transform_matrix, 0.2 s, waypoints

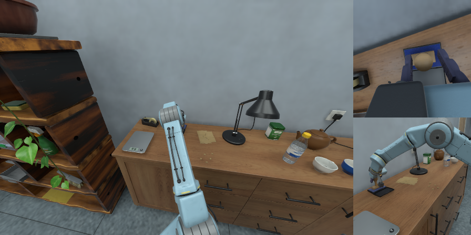R 665 -440 894, 34 -50 -80, -83 -55 0, 48. Base. Camera 9 127 1443, 65 -55 -52, -64 -77 0
matrix: 0.440 -0.832 0.337 0.665 -0.663 -0.554 -0.504 -0.440 0.606 -0.002 -0.795 0.894; gripper: 0.048
base: 0.000 0.000 0.000

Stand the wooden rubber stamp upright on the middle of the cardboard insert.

matrix: 0.440 -0.832 0.337 0.670 -0.662 -0.554 -0.504 -0.441 0.606 -0.001 -0.795 0.891
